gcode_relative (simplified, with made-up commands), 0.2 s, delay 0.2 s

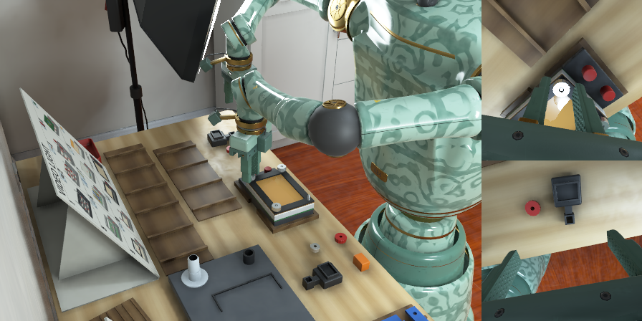R 343 -365 102, 1 -1 -100, 3 -100 1, 108. L 417 -134 68, 0 0 -100, -82 -57 0, 28. Base. Camera 869 811 825, -34 -75 -57, -91 42 -1

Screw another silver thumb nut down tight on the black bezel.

T2 G91 G1 X-0.4 Y-0.2 Z-0.7 A0.1 B0.0 C23.1 S10.5
